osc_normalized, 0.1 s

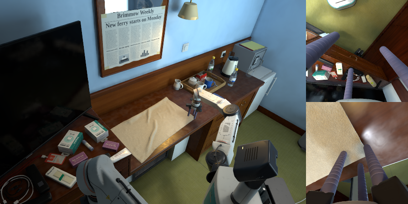R 93 -924 30, 0 1 -100, -46 -89 -1, 52. L 574 147 481, 0 0 -100, 0 100 0, 116. Camera 453 425 1205, 0 -78 -62, -99 -7 9

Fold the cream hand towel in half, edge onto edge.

[-0.002, -0.001, -0.030, 0.000, 0.000, 0.000, 0.10, 0.000, 0.000, 0.000, 0.000, 0.000, 0.000, -1.00]
